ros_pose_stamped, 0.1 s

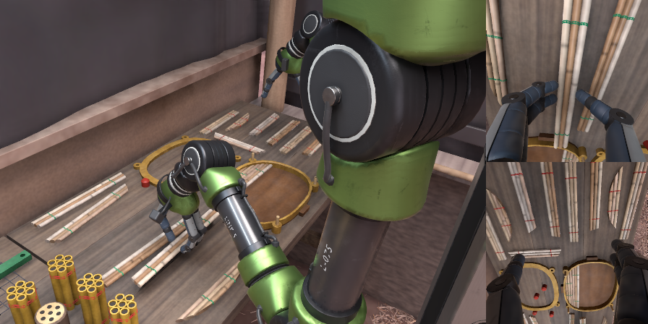R 418 -540 164, 0 0 -100, -99 10 0, 126, tips 0 -75 146, 12 74 147, -12 74 147. L 439 19 45, 0 0 -100, 100 -10 0, 26, tips 0 22 145, 12 -21 146, -12 -22 146. Base. Camera 52 601 675, 34 -78 -53, -90 -43 5
right_pose: {position: {x: 0.4176, y: -0.5397, z: 0.1638}, orientation: {x: 0.670, y: -0.742, z: -0.002, w: 0.000}}
right_gripper: {position: 0.1261}
right_thumb: {thumb_x: 0.0000, thumb_y: -0.0749, thumb_z: 0.1456}
right_index: {index_x: 0.0115, index_y: 0.0736, index_z: 0.1467}
right_middle: {middle_x: -0.0115, middle_y: 0.0736, middle_z: 0.1467}
left_pose: {position: {x: 0.4391, y: 0.0193, z: 0.0453}, orientation: {x: -0.741, y: -0.672, z: -0.002, w: 0.000}}
left_gripper: {position: 0.0259}
left_thumb: {thumb_x: 0.0000, thumb_y: 0.0216, thumb_z: 0.1446}
left_index: {index_x: 0.0115, index_y: -0.0211, index_z: 0.1462}
left_middle: {middle_x: -0.0115, middle_y: -0.0216, middle_z: 0.1461}
base: {forward: 0.0000, left: 0.0000, turn_left: 0.000}

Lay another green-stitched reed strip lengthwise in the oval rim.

left_pose: {position: {x: 0.4379, y: 0.0117, z: 0.0457}, orientation: {x: -0.741, y: -0.672, z: -0.001, w: 0.000}}
left_gripper: {position: 0.0111}
left_thumb: {thumb_x: 0.0000, thumb_y: 0.0183, thumb_z: 0.1437}
left_index: {index_x: 0.0115, index_y: -0.0173, index_z: 0.1452}
left_middle: {middle_x: -0.0115, middle_y: -0.0190, middle_z: 0.1455}
base: {forward: 0.0001, left: 0.0001, turn_left: 0.000}
